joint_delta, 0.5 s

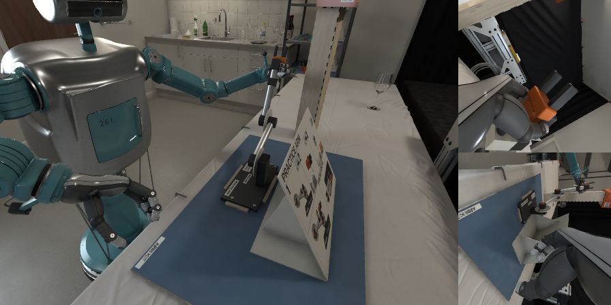R joints 102 79 -89 115 99 -35 -71, 569 -299 212, 70 -6 -71, 8 100 0, 55, tips 16 12 124, 21 82 125, 5 81 125. L joints 47 47 13 66 131 -72 31, 581 434 370, 5 -94 35, -100 -5 1, 26, tips 14 -24 124, 20 -64 125, 4 -65 126. Torso joints 188. Base. Camera 850 -476 558, -39 75 -53, 88 47 1

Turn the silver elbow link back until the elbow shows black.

R500501500500501500498501t500499500i500500500m500501500 L510534461585444530528485t498471491i500519493m501512495 B500500500
